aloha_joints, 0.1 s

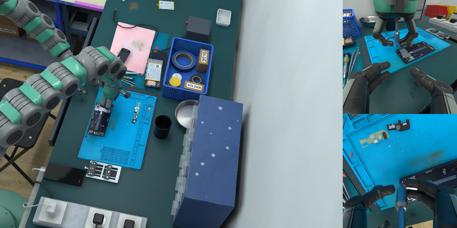R joints -35 23 2 8 -1 26 166, 685 192 35, 0 0 -100, -69 -72 0, 17, tips 0 -17 129, 12 16 131, -12 17 131. L joints 17 15 30 26 21 14 -43, 611 279 51, 47 -72 -52, -84 -54 0, 40, tips 0 29 145, 12 -28 146, -12 -28 147. Camera 455 -762 1531, 26 48 -84, 95 -29 13
[0.297, 0.261, 0.519, 0.460, 0.367, 0.253, -0.752, 0.32, 0.000, 0.029, 0.145, 0.012, -0.028, 0.146, -0.012, -0.028, 0.147, -0.610, 0.403, 0.031, 0.138, -0.016, 0.461, 2.892, 0.13, 0.000, -0.017, 0.129, 0.012, 0.016, 0.131, -0.012, 0.017, 0.131]

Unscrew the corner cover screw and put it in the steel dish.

[0.296, 0.261, 0.519, 0.460, 0.367, 0.253, -0.752, 0.32, 0.000, 0.029, 0.145, 0.012, -0.028, 0.146, -0.012, -0.028, 0.147, -0.609, 0.405, 0.031, 0.139, -0.015, 0.458, 2.892, 0.05, 0.000, -0.012, 0.129, 0.012, 0.011, 0.130, -0.012, 0.011, 0.130]
